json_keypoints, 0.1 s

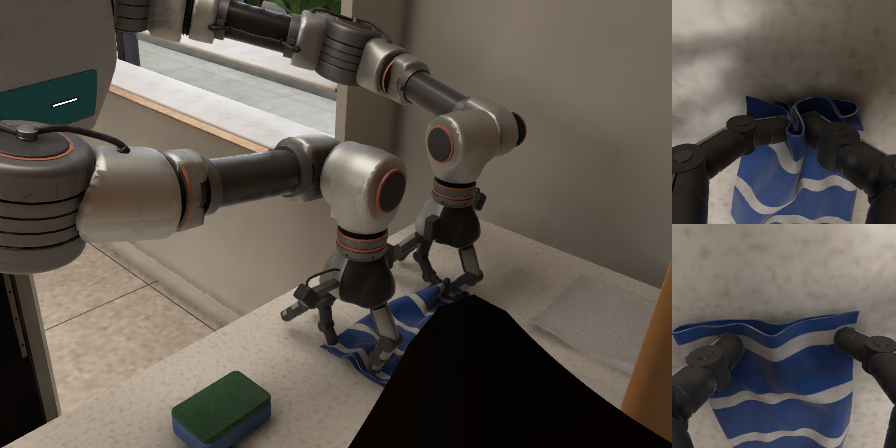R 605 69 18, 1 0 -100, -97 26 -1, 56, tips 0 -35 145, 23 103 129, 0 39 146, -23 101 131. L 649 273 14, 2 -1 -100, 97 -26 2, 2, tips 0 17 140, 23 -96 134, 0 -3 136, -23 -96 135. Base. Camera 866 -517 535, -40 79 -47, 88 48 5
{"right": {"points": [603.6, 69.6, 138.3, 641.5, 59.7, 18.7, 568.5, 79.1, 17.9], "thumb": [0.0, -34.5, 145.0], "index": [23.0, 102.5, 129.3], "middle": [0.0, 38.8, 146.3], "ring": [-23.0, 100.8, 130.9]}, "left": {"points": [646.5, 274.1, 134.1, 659.1, 270.5, 14.4, 638.3, 276.1, 13.9], "thumb": [0.0, 16.7, 140.0], "index": [23.0, -96.0, 134.5], "middle": [0.0, -2.5, 136.3], "ring": [-23.0, -95.5, 135.0]}, "base": [0.0, 0.0, 0.000]}

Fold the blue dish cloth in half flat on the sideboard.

{"right": {"points": [605.1, 69.2, 133.3, 635.6, 60.9, 13.8, 578.7, 76.1, 12.8], "thumb": [0.0, -33.7, 145.2], "index": [23.0, 102.5, 129.4], "middle": [0.0, 34.4, 147.0], "ring": [-23.0, 103.0, 129.4]}, "left": {"points": [649.4, 273.3, 132.1, 682.4, 264.2, 12.8, 621.2, 280.7, 11.5], "thumb": [0.0, 33.7, 146.0], "index": [23.0, -102.5, 129.2], "middle": [0.0, -31.5, 147.3], "ring": [-23.0, -102.4, 128.6]}, "base": [0.0, 0.1, 0.000]}
